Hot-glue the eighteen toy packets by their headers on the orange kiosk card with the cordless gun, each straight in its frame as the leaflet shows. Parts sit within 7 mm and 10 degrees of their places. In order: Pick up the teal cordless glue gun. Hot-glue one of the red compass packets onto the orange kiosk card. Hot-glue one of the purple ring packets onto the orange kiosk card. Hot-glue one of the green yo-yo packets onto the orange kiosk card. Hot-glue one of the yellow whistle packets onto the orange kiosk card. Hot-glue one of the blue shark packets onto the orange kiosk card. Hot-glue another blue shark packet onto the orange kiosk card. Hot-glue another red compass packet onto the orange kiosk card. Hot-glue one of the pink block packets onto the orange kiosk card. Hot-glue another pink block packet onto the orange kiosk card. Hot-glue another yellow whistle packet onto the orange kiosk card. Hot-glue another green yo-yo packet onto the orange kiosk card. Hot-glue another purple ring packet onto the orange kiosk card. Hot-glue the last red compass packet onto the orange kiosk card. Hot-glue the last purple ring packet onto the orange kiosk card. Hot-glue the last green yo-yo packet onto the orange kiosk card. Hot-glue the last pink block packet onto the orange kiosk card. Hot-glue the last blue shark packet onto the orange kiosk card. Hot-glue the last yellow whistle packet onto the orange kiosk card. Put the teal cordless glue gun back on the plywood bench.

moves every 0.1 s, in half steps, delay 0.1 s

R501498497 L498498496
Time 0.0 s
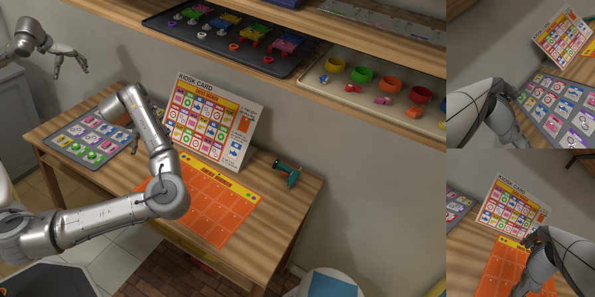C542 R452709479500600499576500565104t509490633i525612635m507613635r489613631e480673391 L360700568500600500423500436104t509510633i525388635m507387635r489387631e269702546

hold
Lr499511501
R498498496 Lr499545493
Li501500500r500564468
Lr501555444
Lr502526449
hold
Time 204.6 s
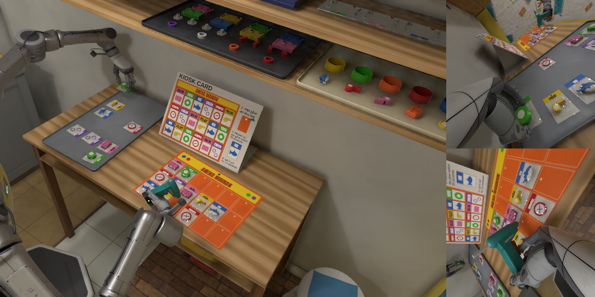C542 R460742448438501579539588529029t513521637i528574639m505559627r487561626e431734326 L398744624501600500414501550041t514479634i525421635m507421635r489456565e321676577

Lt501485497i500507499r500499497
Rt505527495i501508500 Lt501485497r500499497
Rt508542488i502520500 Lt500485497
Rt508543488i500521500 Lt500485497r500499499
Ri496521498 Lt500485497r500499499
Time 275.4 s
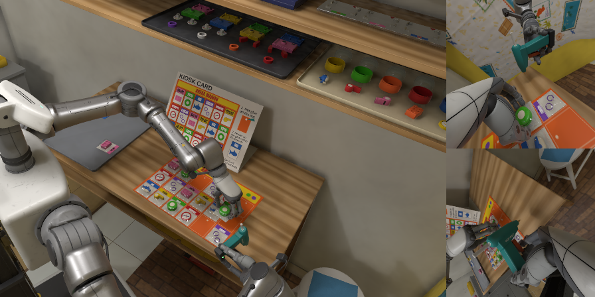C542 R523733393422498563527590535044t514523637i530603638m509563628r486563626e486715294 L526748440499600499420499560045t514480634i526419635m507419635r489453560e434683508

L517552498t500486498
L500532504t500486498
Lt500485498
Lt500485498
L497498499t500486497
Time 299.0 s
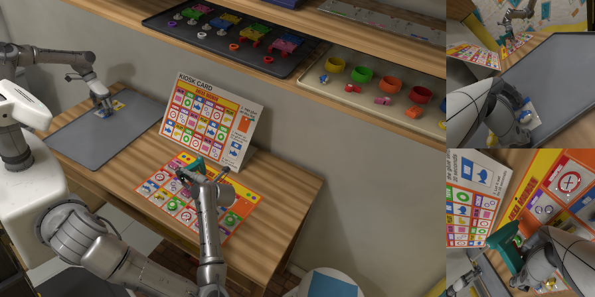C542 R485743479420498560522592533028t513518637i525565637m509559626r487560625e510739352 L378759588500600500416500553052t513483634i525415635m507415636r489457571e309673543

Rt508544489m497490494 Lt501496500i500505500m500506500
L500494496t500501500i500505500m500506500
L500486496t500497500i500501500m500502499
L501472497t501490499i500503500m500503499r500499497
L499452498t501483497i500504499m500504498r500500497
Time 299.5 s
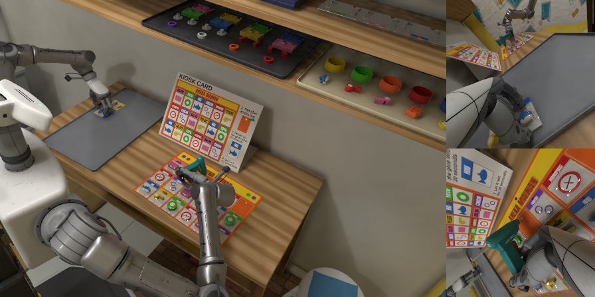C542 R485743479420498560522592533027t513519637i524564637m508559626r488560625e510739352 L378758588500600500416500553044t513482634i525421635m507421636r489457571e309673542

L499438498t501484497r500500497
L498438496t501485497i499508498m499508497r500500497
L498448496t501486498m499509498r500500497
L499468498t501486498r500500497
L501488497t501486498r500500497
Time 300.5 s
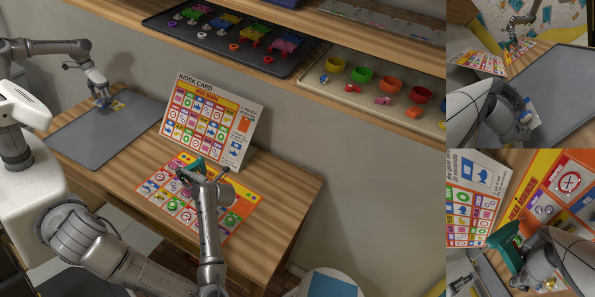C542 R485743479420498560522592533028t513519637i524566637m508559626r488561625e510739352 L377744588500600500416500554041t514479634i525421635m507421636r489455561e306668540

Rt508543489i497520501 Lt501485497r500498499
Rt508543488i494520499 Lt501485497
Rt508543487i493520497 Lt501485497
Rt508544486i497520497m498486492 Lt501485497
Ri500512499 Lt501485497
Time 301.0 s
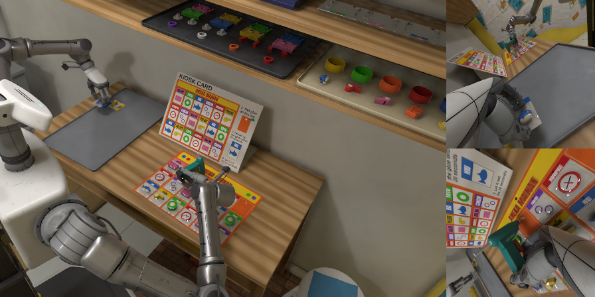C542 R485743479420498560522592533040t514523637i520595638m508562627r488564626e510739352 L377744588500600500416500554041t514479634i525421635m507421636r489453560e306668540

Rt509544486i501506500 Lt501485497
Lt501485497
Lt500485497
Lt500485497
Lt500485497
R501494497 L502496495t500485497
R501478497 L516496483500494500500t500485497
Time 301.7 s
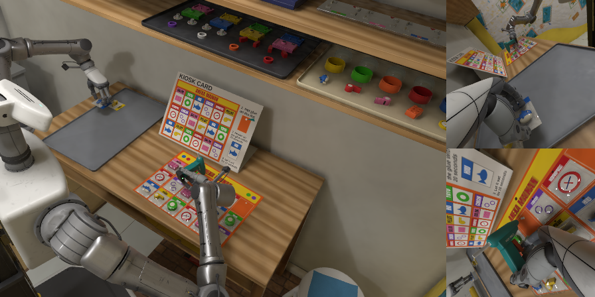C542 R485743479420498560522592533044t514523637i525602638m509563627r488564626e510739352 L377744588500600500416500554041t514479634i525421635m507421636r489453560e306668540

R504460496 L536494469500488500500t500485497
R521450483 L555494450500480500500t500485497
R540454469502498499500 L570492438502474499500t500485497e494482492
R558472455 L582494427502470499500t500485497
R567488451 L591496423502468499500t500485497
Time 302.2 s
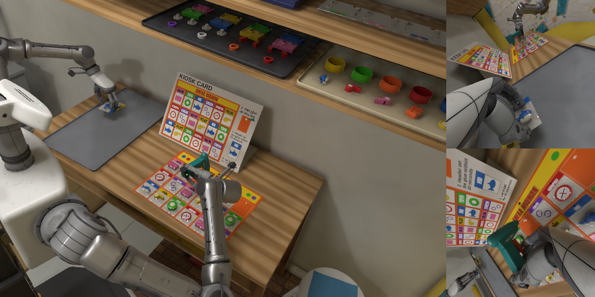C542 R491734475419498559522592533044t514523637i524602638m509563627r488564626e512733350 L390744578500600500408500540041t514479634i525421635m507421636r489453560e304666539

R571498451 L594500419499468498500t500485497
R572496452500500500500 L597498417501468497500t500485497
R571498451 L595498418501468497500t500485497
R570498449 L595498418501468497500t500485497
R570498451 L595498421501466497500t500485497
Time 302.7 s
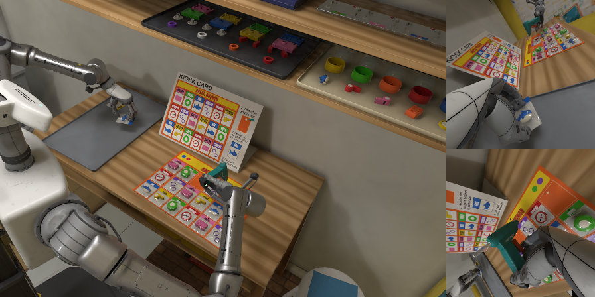C542 R509734462419498559522592533044t514523637i524602638m509563627r488564626e513728341 L413744558499600500401499512041t514479634i525421635m507421636r489453560e307665540

R568496457 L595500421501466497500t500485497e560530535
R556498465 L593500422500468496500t500485497
R540498473 L593498422501468497500t500485497
R520498486 L592498425501468497500t500485497
L594498424501466497500t500485497
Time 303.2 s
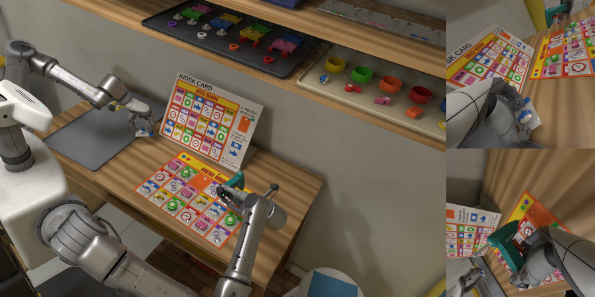C542 R523734453419498559522592533044t514523637i524602638m509563627r488564626e513725337 L437744538499600499401499483041t514479634i525421635m507421636r489453560e323674548

L595500425501466497500t500485497
L596502425502468499500t499485497e646550518
L596502425502468499500t499485497e655538505
L595502425502468499500t499485497
L589502424502468499500t499485497
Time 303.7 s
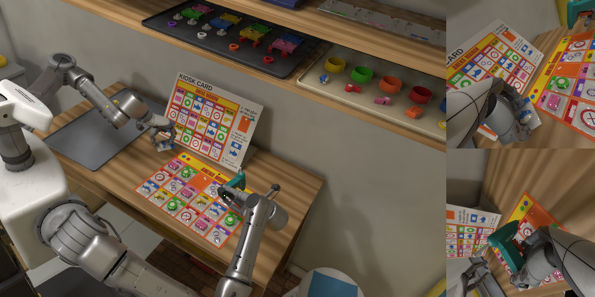C542 R524734453419498559522592533044t514523637i524602638m509563627r488564626e513724337 L461745519500600499411500455041t514479634i525421635m507421636r489453560e357686553

L586496423502468499500t499485497
L586496423502468499500t499485497e650518451
Re498502505 L589496424502468499500t499485497e648510439
L590498425503468501500t499485497e641508429
L587508425501468502500t499485497e630512421
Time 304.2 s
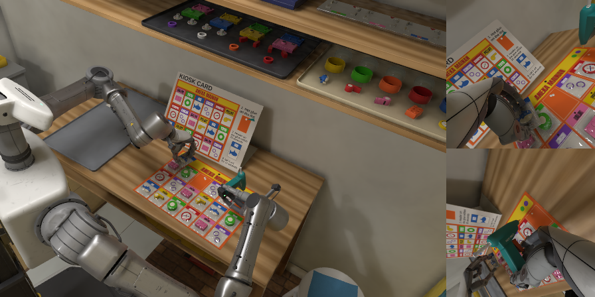C542 R524734453419498559522592533044t514523637i524602638m509563627r488564626e513724337 L484744499501600500427500432041t514479634i525421635m507421636r489453560e394691543

L580522433502472499500t499485497
L565544443502476499500t499485497m500507498
R496496500 L537556466501486497500t499485497
L512554487t499485497
L496536502t499485497i499507499
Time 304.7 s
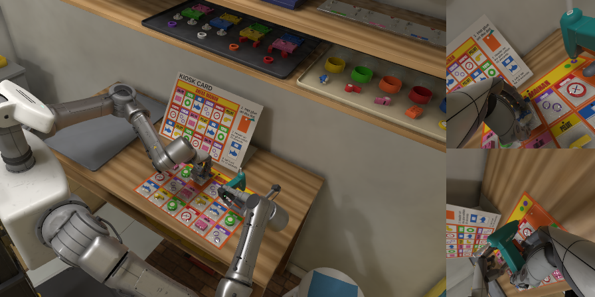C542 R524734452419498559522592533044t514523637i524602638m509563627r488564626e513725337 L501754485500600501442500419041t514479634i525421635m507421635r489453560e419698525

Lt499485497
L496500500500500500500t499485497
Lt499485497
Lt499485497
Lt499485497
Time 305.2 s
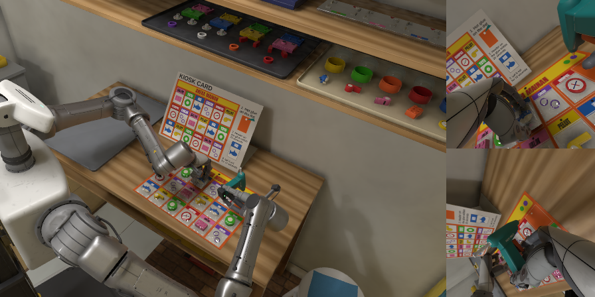C542 R524734452419498559522592533044t514523637i524602638m509563627r488564626e513725337 L500757486500600501442501419041t514479634i525421635m507421635r489453560e419701525

Lt499485497
L496500502t499485497
R495496503 L495500503t498485497
Lt498485497
Lt498485497
Lt498485497
Lt498485497
L496500502t498485497
L496504502500498500500t498485497
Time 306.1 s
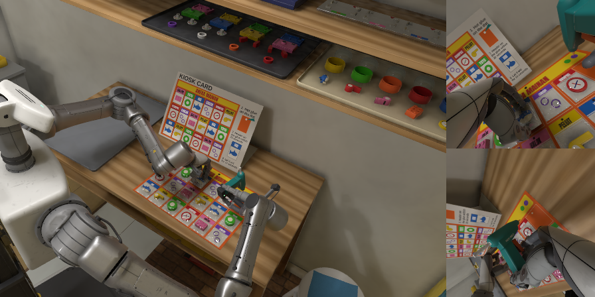C542 R523733453419498559522592533044t514523637i524602638m509563627r488564626e513725337 L500757486500600501442501419041t514479634i525421635m507421635r489453560e418701525

L494508501500496500500t498485497
L496510500t498485497
L497508499t498485497
L497506499t498485497
Lt498485497
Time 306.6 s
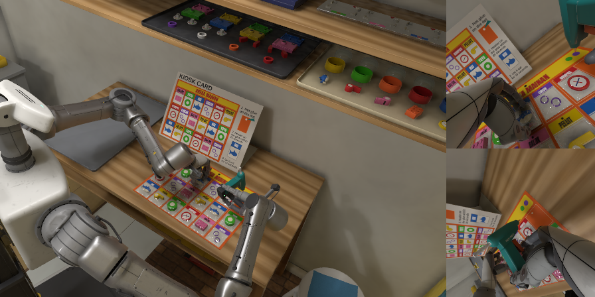C542 R523733453419498559522592533044t514523637i524602638m509563627r488564626e513725337 L500759486500600501443500418041t514479634i525421635m507421635r489453560e418703525

L497500499t498485497
L497500499t498485497
Lt498485497
Lt498485497
R500500496 Lt498491499i500504500m500505499
R512508487 Lt500498500i500501500m500501500
R520518481 L497502499t500501500i500499500m500499500
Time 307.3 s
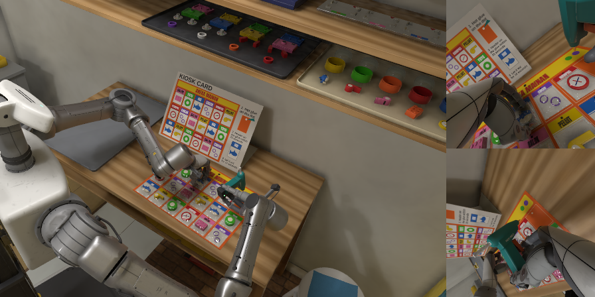C542 R523734453419498559522592533044t514523637i524602638m509563627r488564626e513725337 L500760486500600501443501418042t514479634i525421635m507421636r489453560e418703525

R515528486 L496502497
R504528496 L496500497t500501500i500499500m500499500
R498516501 L496496497t500501500i500499500m500499500
L495488498t499504500i500496500m500496500e501488502
L497472499i500495500m500494500r500502504
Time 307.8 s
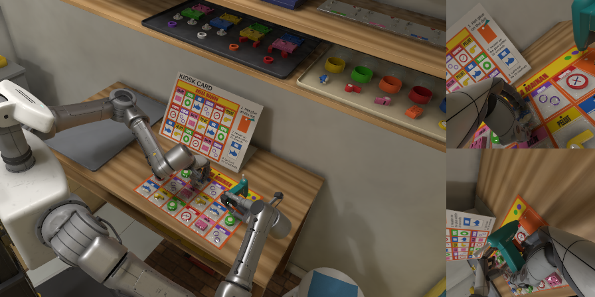C542 R527740450419497559521592533044t514523637i524602638m509563627r488564626e511727336 L500760486500600501443500418046t513481634i525419635m507419636r489453560e418703525

L495452503500502500500m500496500r500501505
R497498499 L485430510500504500500t500501500r500501506
L464426522500510500500r500501506
L438444545500520500500r500501505e430462562
L413470564500528500500r500502504e397472579
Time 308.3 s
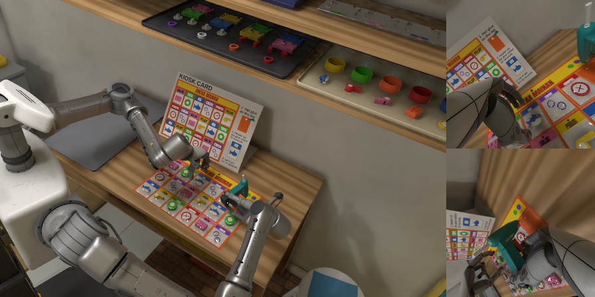C542 R527740450419498559522592533044t514523637i524602638m509563627r488564626e511727336 L497747488500600501440501420054t513484634i525414635m507414636r489455567e416696529

L404488575500532500500e373482582
R496496500 L402496576498532501500
L404498575499532503500r500500501
L405500575501532502500
L407502578500532500500e346482537
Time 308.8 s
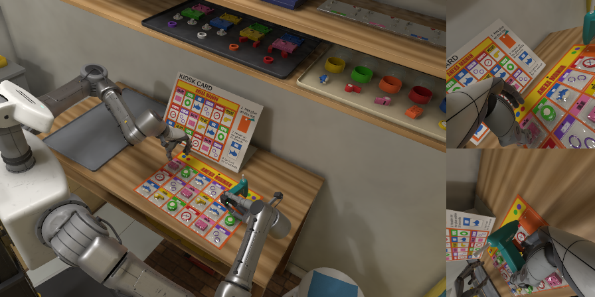C542 R527740450419498559522592533044t514523637i524602638m509563627r488564626e512727336 L474744506501600500421501438054t513485634i525414635m507414636r489457571e385691548

Re501498506 L407504583498532501500e344474525
L408504584498532501500e347466512
L411504585500532500500
L414498586500532500500
L413498584498532501500
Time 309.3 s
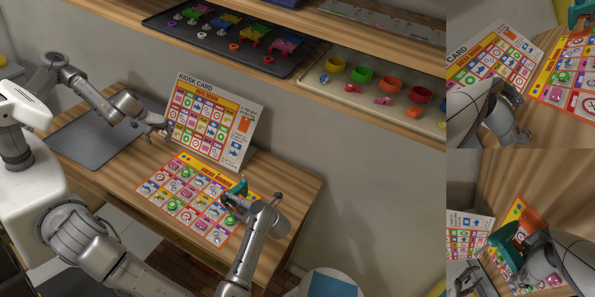C542 R527740450419498559522592533044t514523637i524602638m509563627r488564626e511727336 L452745526501600501407501464054t513485634i525414635m507414636r489457571e346684553

L414498583498532501500
L417498584500530500500
L421496587500530500500
L423494591500530500500
L423496595500532500500
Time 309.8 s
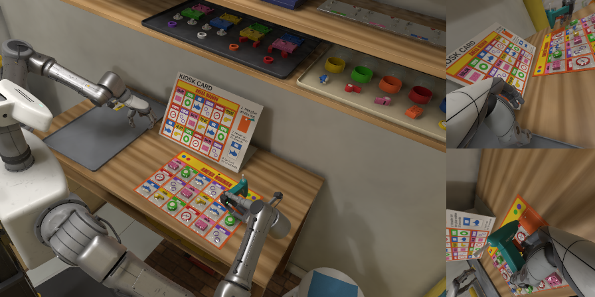C542 R526740450419498559522592533044t514523637i524602638m509563627r488564626e511727336 L431745548501600500400501491054t513485634i525414635m507414636r489457571e319672547

L421498596501532502500
L421498596501532502500
L423496592499532503500
L427496591499532503500e513508507
L431498589499532503500
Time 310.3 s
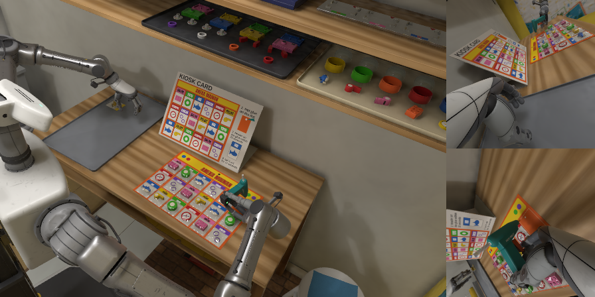C542 R526740450419498559522592533044t514523637i524602638m509563627r488564626e511727336 L412744573501600501402501518054t513485634i525414635m507414636r489457571e312668543

L431498591499532503500
L431500589499532503500
L430502591499530503500
L436510582500528504500
L452524560500522504500e562534525
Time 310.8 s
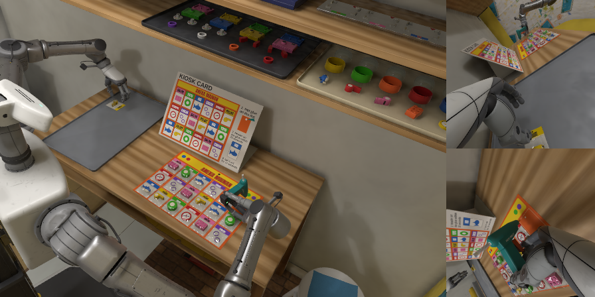C542 R526740450419498559522592533044t514523637i524602638m509563627r488564626e511727336 L395743597502600500410502544054t513485634i525414635m507414636r489457571e318673547

L473528536500514504500
L489518514
hold
hold
hold
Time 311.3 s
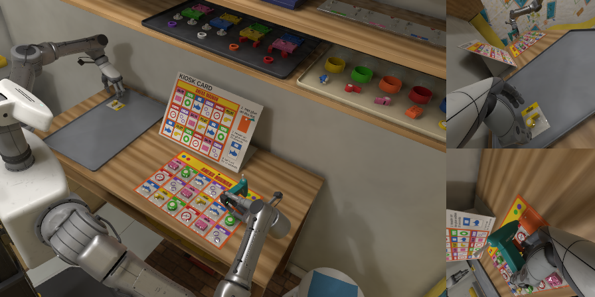C542 R526740450419498559522592533044t514523637i524602638m509563627r488564626e511727336 L388748607501600500415501553054t513485634i525414635m507414636r489457571e327679550

hold
hold
R501498497 L500498496
R503498496 L501498493
hold
hold
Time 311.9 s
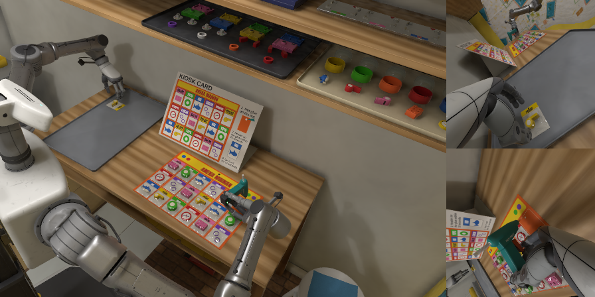C542 R527740450419498559522592533044t514523637i524602638m509563627r488564626e511727336 L388748606500600500415500553054t513485634i525414635m507414636r489457571e327678550

hold
R498506496 L497524499
R499514494499498498500 L495548498499502498500
R499516494 L495556498
R498510496 L496544497
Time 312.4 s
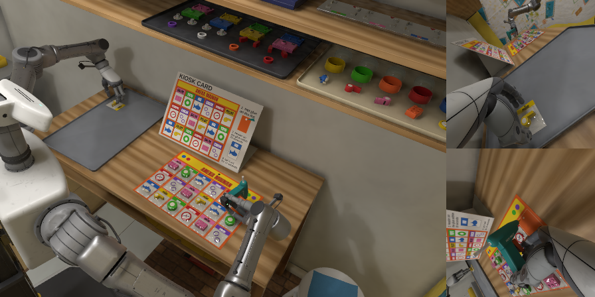C542 R527742449419498559522592533044t514523637i524602638m509563627r488564626e511727336 L388755606500600499416501554054t513485634i525414635m507414636r489457571e327681550

L498524496502500499500
R498500496 L498506496
hold
R499500498
hold
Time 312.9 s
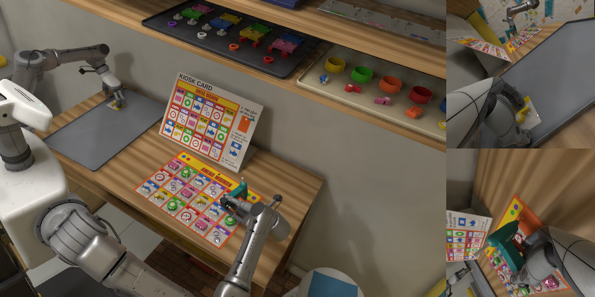C542 R527743449419499558522592533044t514523637i524602638m509563627r488564626e511728336 L387759606501600500416501554054t513485634i525414635m507414636r489457571e328684551

hold
hold
L499496498
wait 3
Rt506531493i503508498
Rt508541488i503492501
Rt508542488i505479502
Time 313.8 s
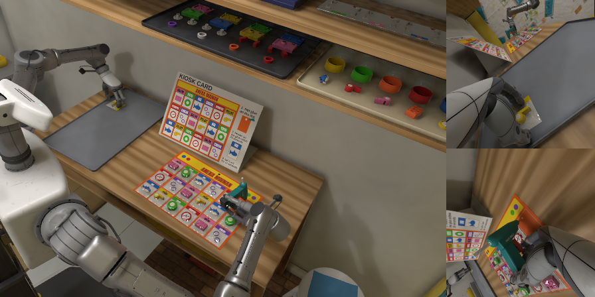C542 R527743449419499558522592533045t514522637i526605637m509562627r488564626e511728336 L388759606501600500416501554054t513485634i525414635m507414636r489457571e328684551

Rt508542488
Ri500479500
Ri497480498
Ri497480498
Ri496480496
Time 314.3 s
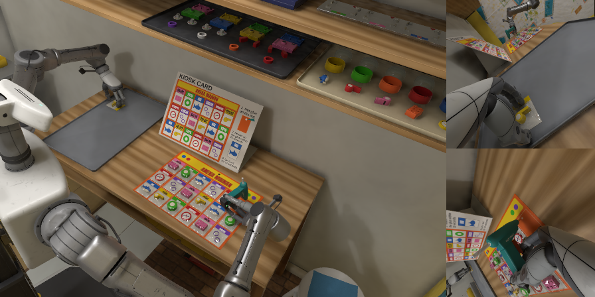C542 R527743449419499558522592533031t514522637i528576639m509562627r489564626e511728336 L388759606501600500416501554054t513485634i525414635m507414636r489457571e328684551

Ri496481495
hold
hold
Rt506532493i497481494 L499498498t501496500i500503500m500504500
Rt508541489 L499500498t501493500i500507500m500506500
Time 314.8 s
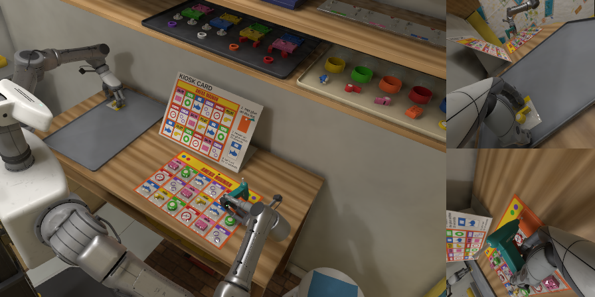C542 R527743449419499558522592533028t513521637i526568637m509561627r489563626e511728336 L388759606501600500416501554054t513485634i525414635m507414636r489457571e328684551

Rt508543488 L499498498t502490500i500510500
Rt508544488 L500494496t501496500i500505500m500506500
Ri497485495 L500484496t500500499i500501500m500502500
L500474496t500494499i500502499m500503499r500500499
L499454498t501487498i499505499m500505498r500500497
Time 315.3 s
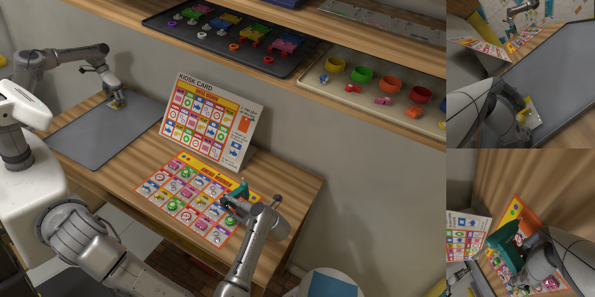C542 R527743449419499558522592533027t513520637i526566637m509560626r488562625e511728336 L388758606501600500416501554044t513481634i526420636m507420636r489457571e328684550

L500440496t501484498i499506499m500506498e500474500
L500440496t501486498r500500497e502472499
L498450496t501485498i500508499m499508498r500500497
L499470498t501486498r500500497
Lt501486497r500500497
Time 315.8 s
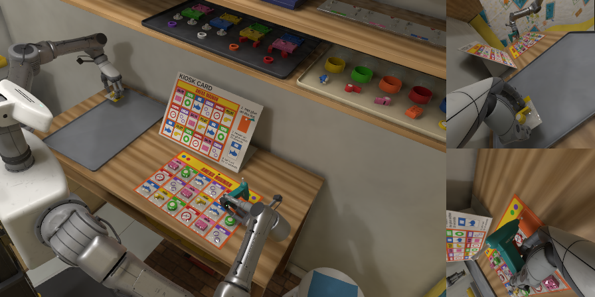C542 R527743449419498558522592533027t513520637i526566637m509560626r488562625e511728336 L388745606501600500416501554042t514478634i526421635m507420636r489456567e326678550

Lt501485497r500499497
Lt501485497r500499497
Rt505528495i500505500 Lt501485497r500499497
Rt508542489i500514501 Lt501485497r500499497
Rt508543488i500520502 Lt501485497
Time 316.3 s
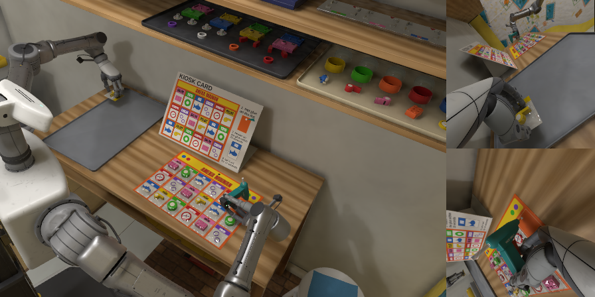C542 R527743449419499558522592533029t513520637i526569637m509560626r488562625e511728336 L388745606501600500416501554041t514478634i526421636m507421636r489455562e326677550

Rt508544488i499520501 Lt501485497r500499499
Rt508544487i497521499 Lt501485497r500499499
Rt508544487i499520498 Lt501485497
Rt508544486i501513498 Lt501485497
Lt501485497m500507498
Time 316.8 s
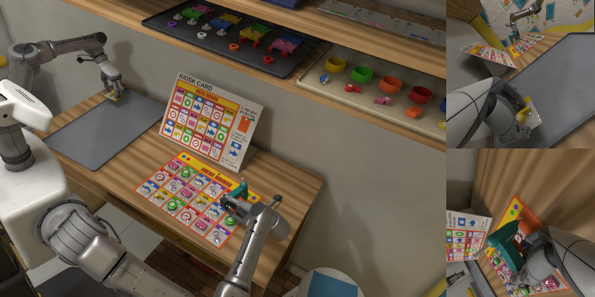C542 R527743449419499558522592533043t514522637i526601638m509562627r488563626e511728336 L388745606501600500416501554041t514478634i526421636m507421636r489454560e326677550

Rt509544486i502503500 Lt501485497
Lt501485497
Lt501485497
Lt501485497
Lt501485497
R499492498 L500496496t501485497
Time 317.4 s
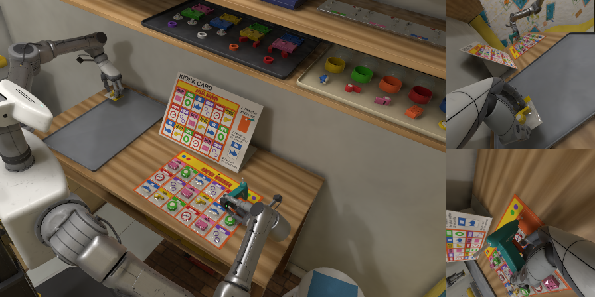C542 R527743449419499558522592533046t514522637i529605637m509562627r488563626e511728336 L388745606501600500416501554041t514478634i526421636m507421635r489454560e326677550

R499472498 L511494481500496500500t501485497
R504452496 L523490461500492500500t501485497
R524446477 L536490435500488500500t501485497
R546456454 L550492417500482500500t501485497i499508498
R561476435 L560496405500480500500t501485497
